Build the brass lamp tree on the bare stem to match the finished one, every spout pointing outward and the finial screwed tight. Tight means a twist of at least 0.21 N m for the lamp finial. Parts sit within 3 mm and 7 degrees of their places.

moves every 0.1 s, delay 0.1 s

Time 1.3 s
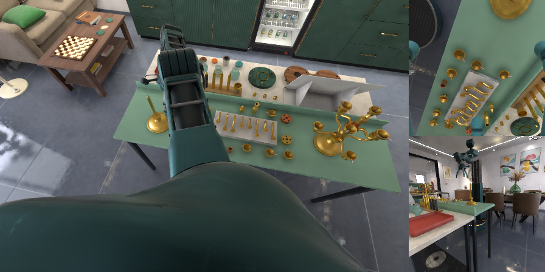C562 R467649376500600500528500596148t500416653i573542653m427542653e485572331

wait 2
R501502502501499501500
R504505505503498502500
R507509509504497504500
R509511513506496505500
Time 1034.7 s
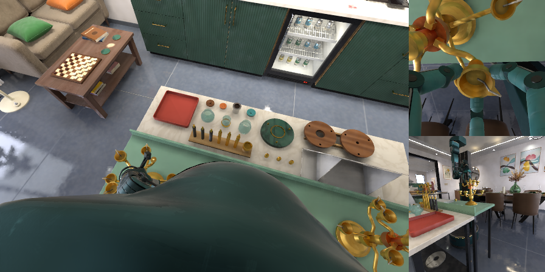C562 R444668284498600500566501425040t500471652i523513652m474515652e507645246

Ri484496494m518492493
Ri484496493m518492492
Ri484496493m518492492
Ri484496494m518492493
Ri484496494m518492493
R500500500i484496494m518492493
R500502500i484496494m518492493
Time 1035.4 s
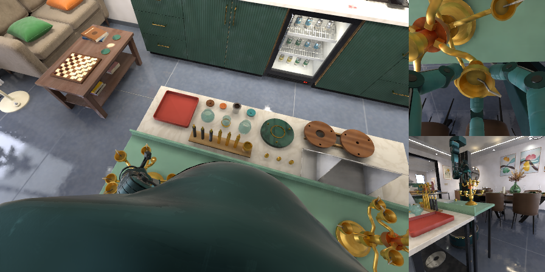C562 R444668284498600501566501425040t500471652i523513652m474515652e507645246

R501503500i484496494m518492493
R501503500i484496494m518492493
Ri484496494m518492492
Ri484496494m518492492
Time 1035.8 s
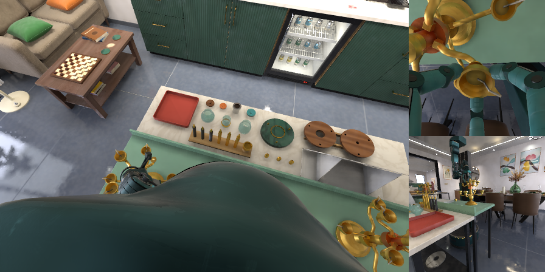C562 R445669284498600501566501425040t500471652i523513652m474515652e508645246

Ri484496494m518492493
Ri484496494m518492493
Ri484496494m518492493
Ri484496494m518492493
Ri484497494m518492493
R500501500i484497494m518492492
R500502501i484497494m518492492
R500503500i484497494m518492492
R500503500i484497494m518492493
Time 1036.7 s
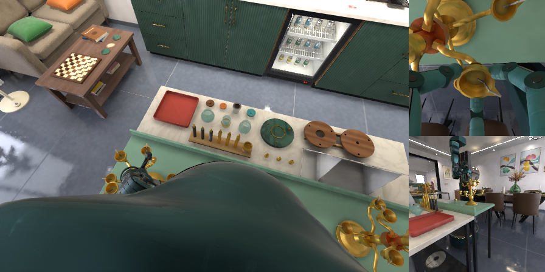C562 R445669285498600500566501425040t500471652i523513652m474515652e508645246

R500502500i484497494m518492493
R501502500i484497494m518492493
R500503500t500510496i484497494m518492493
R500503500i484497494m518492493
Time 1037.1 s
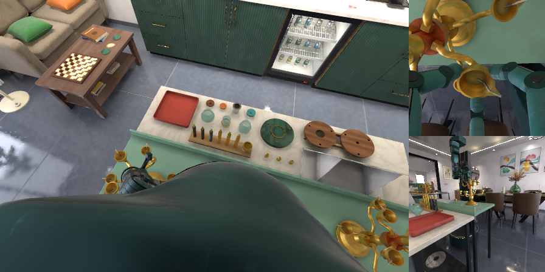C562 R445671285498600501566501425040t500471652i523513652m474515652e509645245

Ri484497494m518492493
R500502500i484497494m518492493
R500502500500500500500i484497494m518492493
Ri484497494m518492493
Ri484497494m518492493
Ri484497494m518492493
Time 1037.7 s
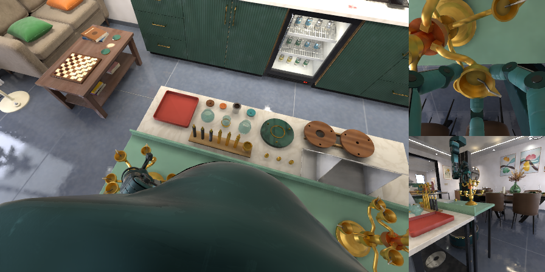C562 R444671285498600501566502425040t500471651i523513652m474515652e509645245

Ri484497494m518492493
Ri484497494m518492493
R500503500i484497494m518492493
Ri484497494m518492493
R499504500i484497494m518492493
Ri484497494m518492493
Ri484497494m518492493
Ri484497494m518492493
Ri484497494m518492493
Ri484497494m518492493
Ri484497495m518492493
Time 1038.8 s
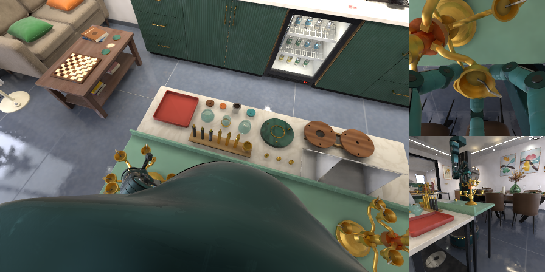C562 R444671285498600501566502425040t500471651i523513651m474515652e509645245

R500503500i484498495m518492493
R500502500i484498495m518492493
R499501500i484498494m518492493
R499499500i484498494m518492493
R500498500i483498494m518492492
Ri484498494m518492492
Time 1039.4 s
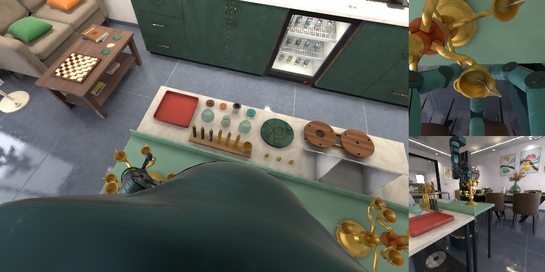C562 R444671285498600501566502425040t500471651i523513652m474515652e509645245

Ri484498494m518492492
Ri484498494m518492492
Ri484498494m518492492
Rt500509497i484498494m518492492
Ri484498494m518492492
R500500500t500507498i488497496m514494495
R500501500t500503499i496499499m505498499
R500502500t500499500i501500500m499500500
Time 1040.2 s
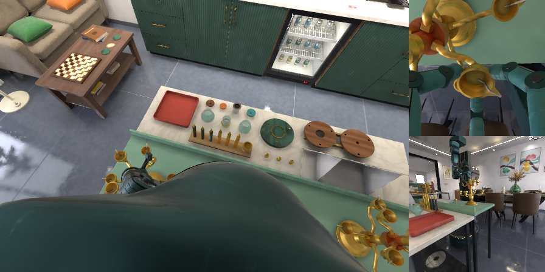C562 R444671285498600501566502425040t500471652i523513652m474515652e509645245

Ri501501500
Rt500498500i501501500m499501500
Rt500498500i502501500m498501500
R500501500t500497500i503502500m497502500
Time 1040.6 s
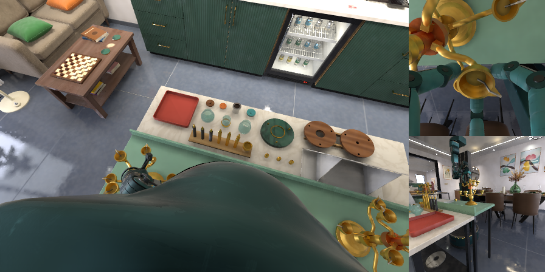C562 R444671285498600501566502425045t500468652i525514652m472516652e509645245

Rm498501500
Ri504502500m498501500
Rt500499500i504502500
Rt500499500
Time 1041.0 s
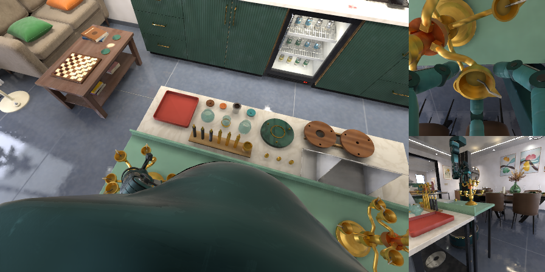C562 R444671285498600501566502425051t500466652i529516652m470517652e509645245

R500499500
R500494500
R499488501t500499500
R500484501
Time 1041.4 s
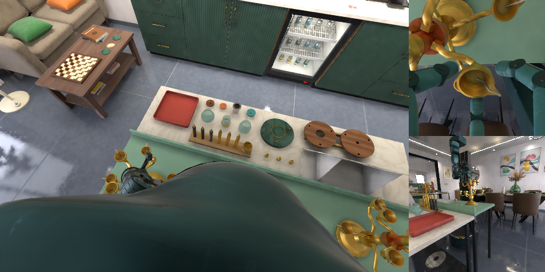C562 R444670285498600501566502425054t500465652i531518652m469518652e509645245

R500483500
R500485499502501498500
R498487497505501496500
R495487493507502494500
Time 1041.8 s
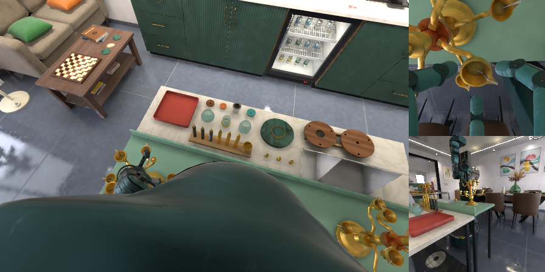C562 R444663285500600503565502424054t500464652i531518652m469518652e505645247

R493487487509504493500
R493488473510506495500
R496492460510506498500
R505505455507505502500
